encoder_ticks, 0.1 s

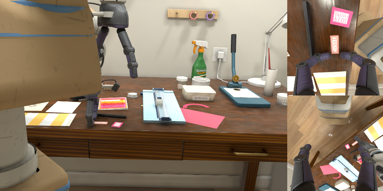R joints 107 -14 -91 93 -84 15 108, 283 20 215, 0 0 -100, 0 100 0, 126, tips 0 -74 146, 0 74 147. L joints 86 19 -121 99 -58 -10 -146, 337 187 1, 0 0 -100, -71 -70 0, 24, tips 0 21 130, 0 -20 131. Torso joints 504. Camera -125 -477 336, 69 66 -29, 70 -72 3
3267,1893,1009,3112,1094,2220,3274,126,0,-74,146,0,74,147,3023,2260,667,3178,1388,1929,387,24,0,21,130,0,-20,131,504

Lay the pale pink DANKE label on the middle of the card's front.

3267,1893,1009,3112,1094,2220,3274,126,0,-74,146,0,74,147,3019,2258,666,3173,1391,1928,384,24,0,21,130,0,-20,131,504
